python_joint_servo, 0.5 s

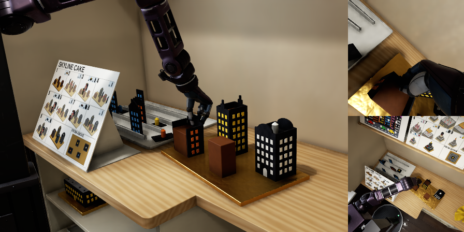R joints 55 122 -135 91 32 -7 115, -42 -608 97, -7 22 -97, 8 -97 -23, 1, tips 13 31 104, 20 45 105, 5 45 105, -9 35 50, -18 34 45. Torso joints 771. Base. Camera -1025 -70 486, 86 -41 -31, -45 -89 -8
arm.servo_j([0.966, 2.131, -2.363, 1.596, 0.564, -0.117, 2.014])
arm.gripper.move(0.001)
arm.move_thumb(0.013, 0.031, 0.104)
arm.move_index(0.020, 0.045, 0.105)
arm.move_middle(0.005, 0.045, 0.105)
arm.move_ring(-0.009, 0.035, 0.050)
arm.move_little(-0.018, 0.034, 0.045)
torso.move(0.771)
base.move(0.000, 0.000, 0.000)

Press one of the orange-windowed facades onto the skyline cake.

arm.servo_j([0.965, 2.143, -2.355, 1.624, 0.558, -0.143, 2.009])
arm.move_thumb(0.013, 0.036, 0.103)
arm.move_index(0.020, 0.043, 0.105)
arm.move_middle(0.005, 0.043, 0.104)
